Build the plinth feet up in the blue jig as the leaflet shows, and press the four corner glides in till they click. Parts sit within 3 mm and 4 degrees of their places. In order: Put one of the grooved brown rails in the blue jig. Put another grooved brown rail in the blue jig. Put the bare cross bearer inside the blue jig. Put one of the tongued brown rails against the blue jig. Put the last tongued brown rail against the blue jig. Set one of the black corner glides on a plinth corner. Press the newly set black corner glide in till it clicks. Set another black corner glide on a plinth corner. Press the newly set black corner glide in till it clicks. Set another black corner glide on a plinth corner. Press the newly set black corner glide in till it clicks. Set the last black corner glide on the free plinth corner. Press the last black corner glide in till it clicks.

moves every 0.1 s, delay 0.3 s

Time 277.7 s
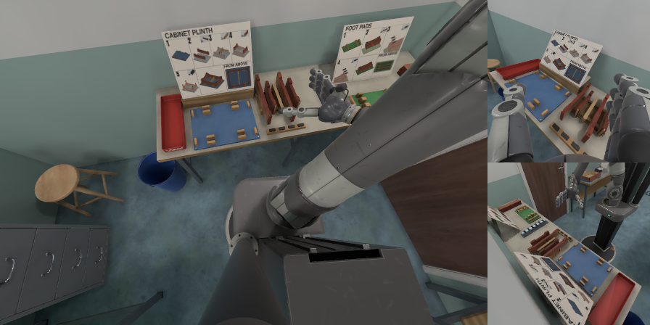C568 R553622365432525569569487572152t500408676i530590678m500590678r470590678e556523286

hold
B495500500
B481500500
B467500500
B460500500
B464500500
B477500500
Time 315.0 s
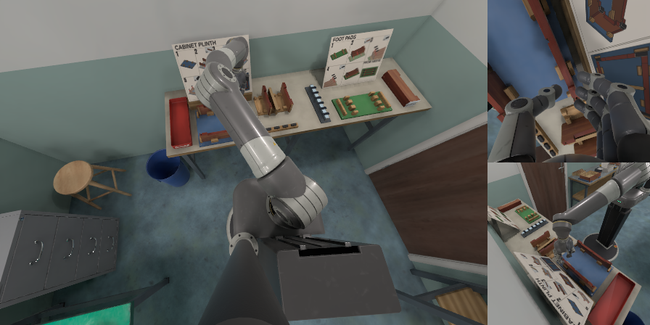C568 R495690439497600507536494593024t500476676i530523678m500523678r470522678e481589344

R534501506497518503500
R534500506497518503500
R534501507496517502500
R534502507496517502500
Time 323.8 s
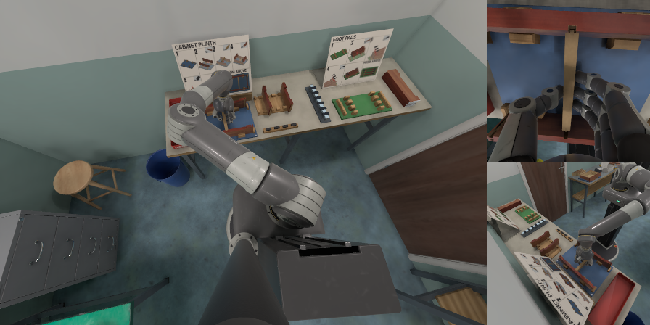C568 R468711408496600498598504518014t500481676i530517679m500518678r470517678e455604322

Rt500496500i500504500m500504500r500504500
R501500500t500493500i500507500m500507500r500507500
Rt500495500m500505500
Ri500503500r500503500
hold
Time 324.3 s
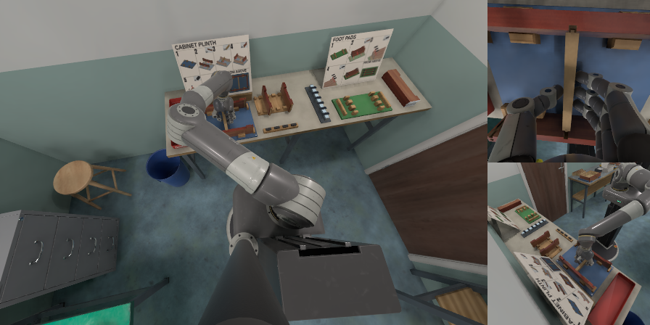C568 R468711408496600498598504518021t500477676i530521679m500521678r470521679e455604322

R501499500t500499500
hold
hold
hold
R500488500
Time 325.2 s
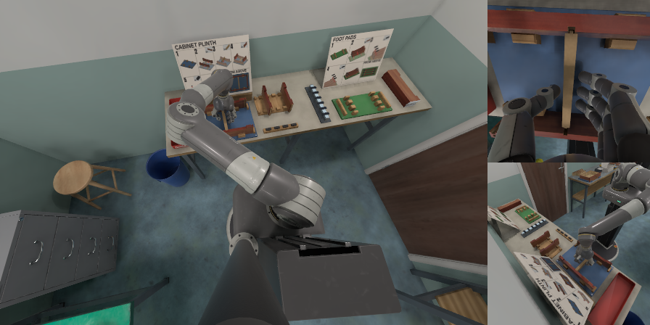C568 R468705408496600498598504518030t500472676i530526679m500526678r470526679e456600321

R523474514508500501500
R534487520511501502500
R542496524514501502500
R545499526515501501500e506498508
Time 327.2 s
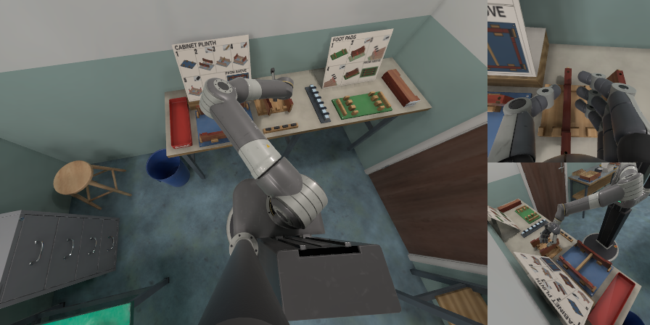C568 R536697449489570571599499516028t500473676i530525679m500525678r470525679e478605346

R500500500
R500501500
R500509501
R500519501
R500527501
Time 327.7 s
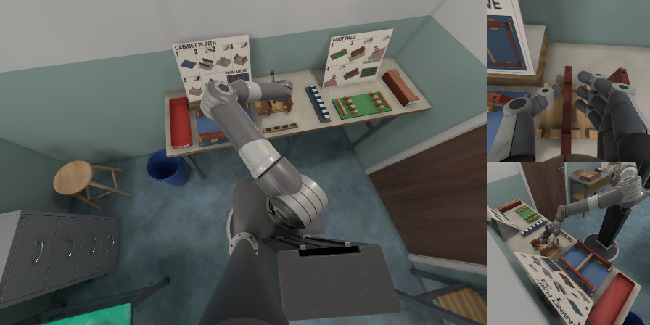C568 R536698449489569571599499516028t500473676i530525679m500525678r470525679e478606346

R500530500t500504500i500495500m500496500r500495500e501523502
R500525499t500505500i500494500m500495500r500494500e500522501
R499517500t500505500i500494499m500495500r500494499
R499508500t500505500i500494499m500495500r500494499
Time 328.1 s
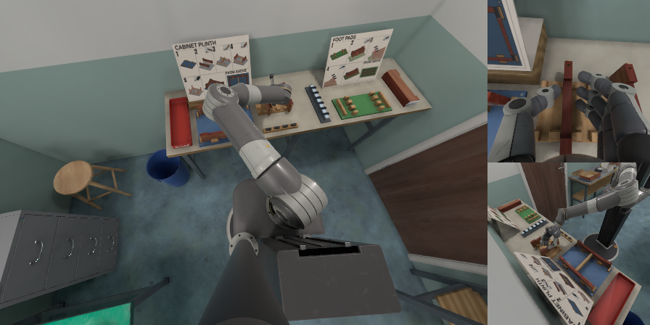C568 R536707450489569571599499516028t500473676i530525679m500524678r470524679e479613347

R501503499t500505500i500494500m500495500r500494500
Rt500501500m500495500r500499500
Ri500501500m500498500r500501500
Rt500511496i500495498m500496498r500495498
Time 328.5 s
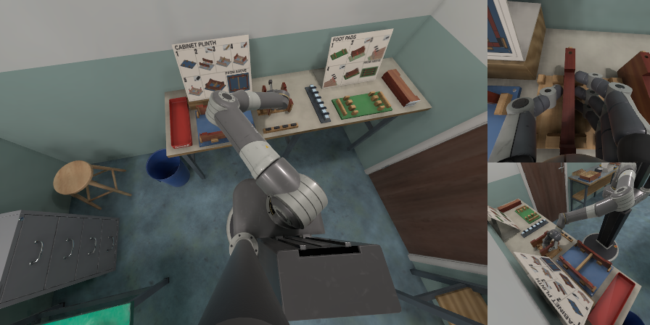C568 R536713450489569571599499516016t500479676i530518678m500518678r470518678e480617348

Rt500521491i500490495m500491496r500489496
Rt500527487i500485494m500487494r500485494
R500500500
R500496500m500487495
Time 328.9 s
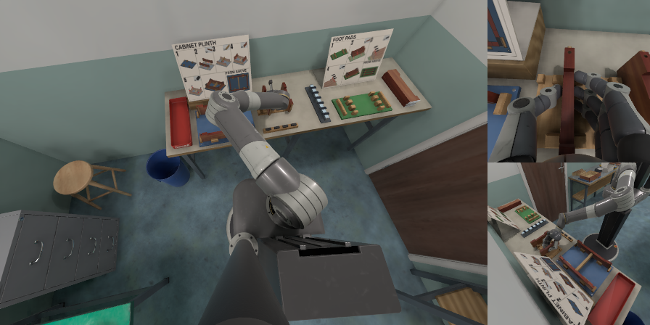C568 R536713449489569571599499516013t500480676i530516678m500516678r470516678e480617348

R500489500
R500479500
R500472500
R499472500500500500500
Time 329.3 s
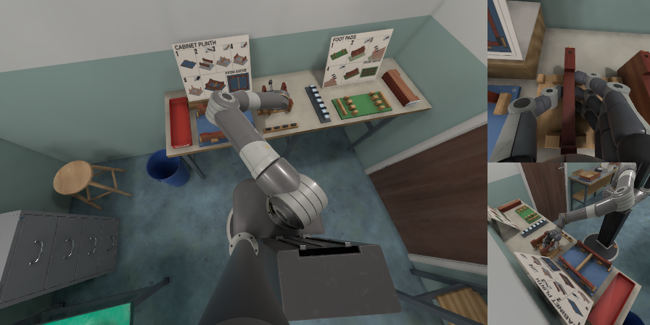C568 R536712449490569571599499516012t500481675i530516678m500516678r470516678e479616347

R500479500
R500488500
hold
hold
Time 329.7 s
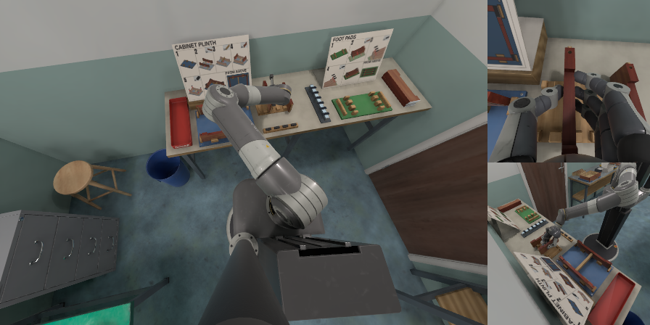C568 R536701449490569572599499516012t500481675i530516678m500516678r470516678e478607346

hold
R501492490
R501484479500501499500e488488489
R495476469e482481482
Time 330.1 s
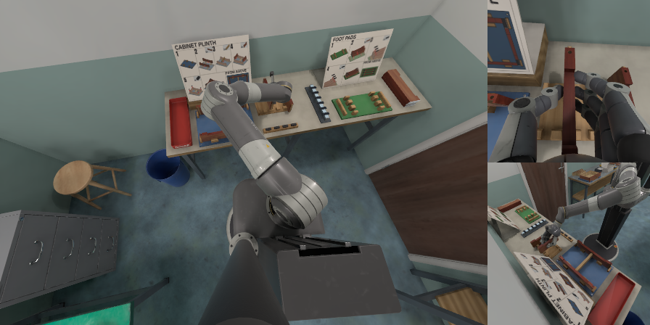C568 R536700449490569571599499516012t500481675i530516678m500516678r470516678e478607346

R487474463499501499500e478474475
R475478466e473475468
R463484472e470482463
R453492478e471486461
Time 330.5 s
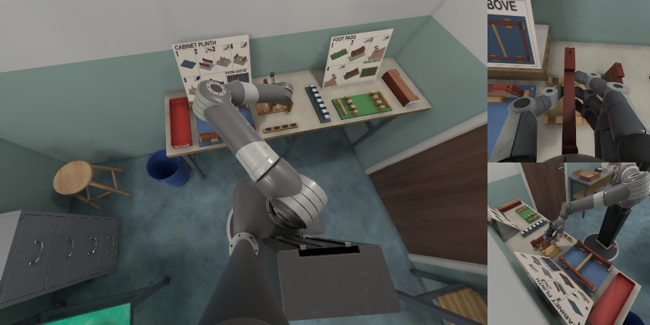C568 R532690435492569571599497514012t500481675i530516678m500516678r470516678e470598338

R450496483
R449497486
R449498486
R449498486
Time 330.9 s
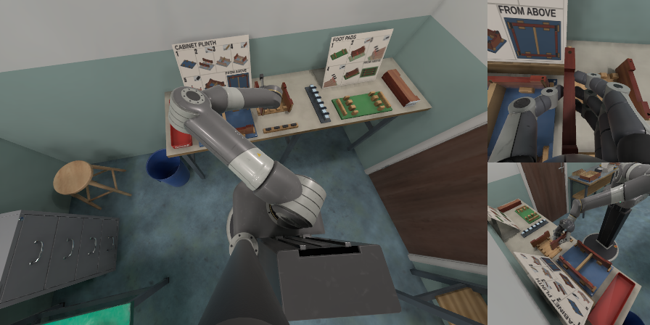C568 R512686426492570571599497514012t500481675i530516678m500516678r470516678e458592322

R449497486
R449497486
R449498486
R449498486
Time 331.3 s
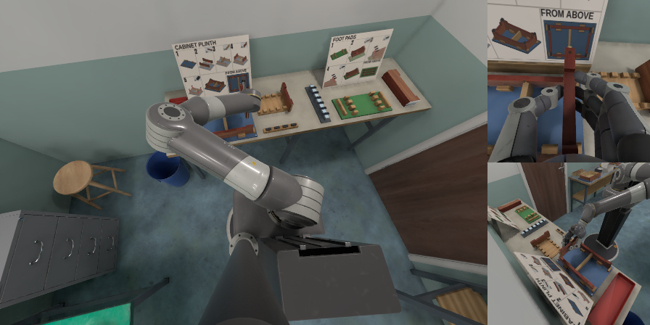C568 R492685421492570571599497514012t500481675i530516678m500516678r470516678e450588305

R449498485
R449497485
R449497485
R450498486
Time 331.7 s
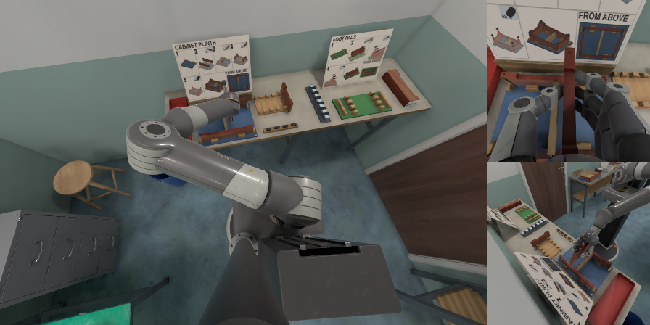C568 R469685415492570571599497514012t500481675i530516678m500516678r470516678e446584290

R449498486
R450498486
R454500487
R466508490
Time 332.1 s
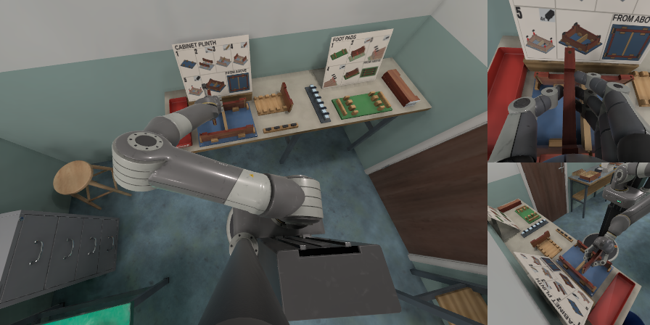C568 R443684408492570571599497514012t500481675i530516678m500516678r470516678e446578282

R478515494
R490519497
R497518499
R501510500
